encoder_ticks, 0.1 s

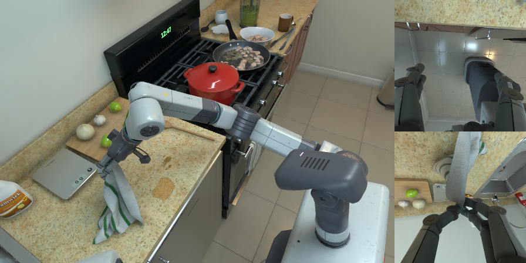R joints 114 5 -53 66 -120 88 127, 725 101 1149, 59 33 -74, -32 93 17, 0, tips 0 -1 145, 12 10 144, -12 6 149. L joints 158 73 -105 110 -64 116 -49, 429 332 1095, 0 0 -100, 0 -100 0, 126, tips 0 75 145, 12 -74 147, -12 -74 147. Torso joints 122. Camera 240 319 1732, 39 -56 -73, -86 -51 -6
3344,2107,1450,2795,679,3053,3495,0,0,-1,145,12,10,144,-12,6,149,3843,2877,850,3296,1318,3363,1488,126,0,75,145,12,-74,147,-12,-74,147,122

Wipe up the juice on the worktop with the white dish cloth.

3362,2138,1487,2831,701,3103,3492,0,0,12,138,12,9,144,-12,-11,142,3841,2877,848,3297,1317,3361,1487,126,0,75,145,12,-74,147,-12,-74,147,123
